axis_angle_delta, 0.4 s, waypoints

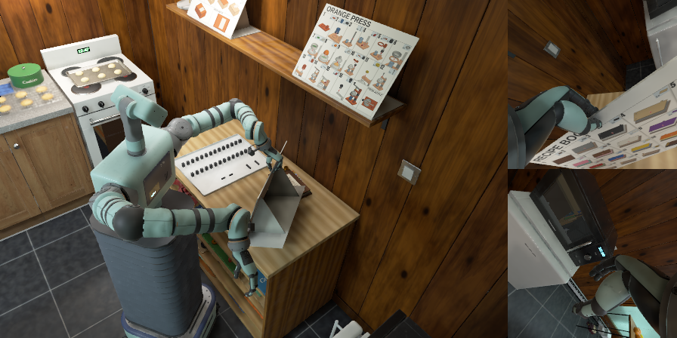R 533 -297 398, -16 -25 -95, 82 -57 1, 55, tips 13 6 105, 18 73 105, 4 74 106. L 450 281 353, -7 -2 -100, -97 -22 7, 0, tips 10 -33 104, 19 -41 105, 6 -44 105. Base. Camera 742 -888 1391, -23 72 -65, 94 33 3

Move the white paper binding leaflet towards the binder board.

right position: 0.0 0.0 0.0; rotation: 0.91 -0.39 0.11 0.1; gripper: 5.5; thumb: 0.0 0.0 0.0; index: 0.0 0.0 0.0; middle: 0.0 0.0 0.0
left position: -3.6 0.7 0.0; rotation: -0.01 0.02 1.00 17.3; gripper: 0.0; thumb: 0.7 -2.5 -1.1; index: -0.3 1.1 -0.6; middle: -0.2 1.0 -0.6
base: 0.0 0.0 0.0
